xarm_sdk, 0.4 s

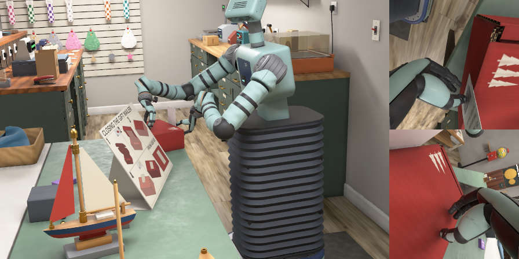R 577 -35 99, 31 16 -94, -34 94 5, 29, tips 12 18 104, 18 60 105, 3 60 105. L 442 -70 62, 89 -39 -25, 32 12 94, 14, tips 12 -27 105, 18 -53 106, 3 -53 105. Base. Camera 793 2132 664, -19 -95 -26, -98 21 -4
right.set_servo_cartesian([577.2, -34.6, 98.9, 177.1, 20.1, -160.9])
right.set_gripper_position(303)
right.move_thumb(11.5, 18.3, 104.4)
right.move_index(17.6, 59.7, 105.0)
right.move_middle(3.3, 59.7, 105.1)
left.set_servo_cartesian([442.0, -69.8, 62.2, 104.8, 13.3, 69.7])
left.set_gripper_position(144)
left.move_thumb(12.0, -26.8, 104.5)
left.move_index(18.1, -53.0, 105.8)
left.move_middle(3.4, -53.1, 105.4)
base.move(0.0, 0.0, 0.0)

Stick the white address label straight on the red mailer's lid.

right.set_servo_cartesian([579.8, -34.6, 116.1, 176.8, 19.8, -161.3])
right.set_gripper_position(399)
right.move_thumb(17.5, 12.5, 104.5)
right.move_index(18.6, 63.8, 105.1)
right.move_middle(3.3, 62.2, 105.1)
left.set_servo_cartesian([445.5, -69.2, 61.6, 105.0, 13.3, 69.9])
left.set_gripper_position(185)
left.move_thumb(18.1, -22.8, 104.5)
left.move_index(17.6, -52.1, 105.0)
left.move_middle(3.4, -53.6, 104.8)
